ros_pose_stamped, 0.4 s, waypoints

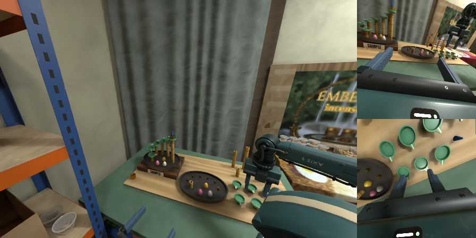R 205 -534 104, 1 0 -100, -94 -33 -1, 52. L 344 -157 111, 33 -94 7, -94 -33 0, 110. Base. Head -38 18. Camera 103 -57 526, 75 -58 -31, -61 -79 0
right_pose: {position: {x: 0.2045, y: -0.5341, z: 0.1044}, orientation: {x: -0.816, y: 0.578, z: -0.003, w: 0.003}}
right_gripper: {position: 0.0517}
left_pose: {position: {x: 0.3438, y: -0.1565, z: 0.1107}, orientation: {x: 0.558, y: -0.392, z: 0.597, w: 0.423}}
left_gripper: {position: 0.1100}
base: {forward: 0.0000, left: 0.0000, turn_left: 0.000}
head: {pan: -0.662, tilt: 0.313}

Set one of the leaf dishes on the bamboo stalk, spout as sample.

right_pose: {position: {x: 0.1890, y: -0.5421, z: 0.0758}, orientation: {x: -0.813, y: 0.582, z: -0.002, w: 0.001}}
right_gripper: {position: 0.0567}
left_pose: {position: {x: 0.3440, y: -0.1565, z: 0.1112}, orientation: {x: 0.558, y: -0.392, z: 0.597, w: 0.423}}
